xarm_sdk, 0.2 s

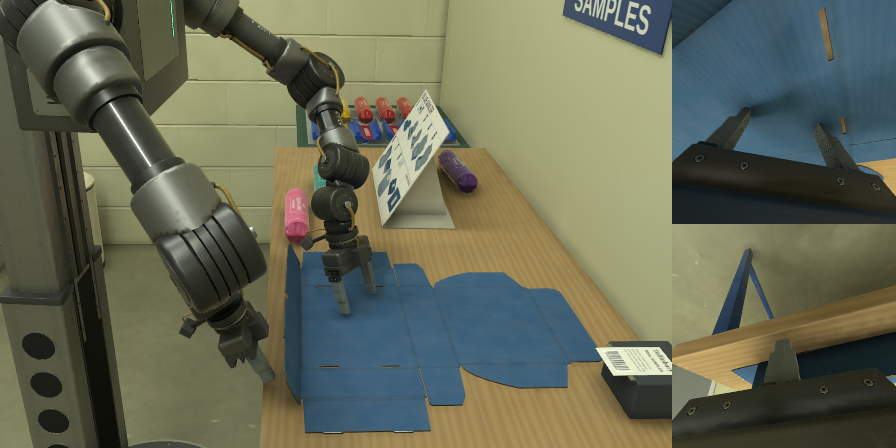R 324 -196 26, 44 5 -90, -7 100 2, 0. L 480 79 17, 27 -17 -95, 55 84 0, 90. Base. Camera 456 -1122 757, -2 90 -43, 100 3 3
right.set_servo_cartesian([323.9, -195.7, 26.0, 178.7, 26.4, -176.8])
right.set_gripper_position(0)
left.set_servo_cartesian([480.1, 78.8, 17.3, 180.0, 18.5, 146.9])
left.set_gripper_position(693)
base.move(0.0, 0.0, 0.0)

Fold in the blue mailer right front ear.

right.set_servo_cartesian([346.7, -218.2, 25.8, 179.6, 26.8, -176.6])
right.set_gripper_position(1)
left.set_servo_cartesian([477.6, 79.0, 9.2, 180.0, 18.0, 146.4])
left.set_gripper_position(695)
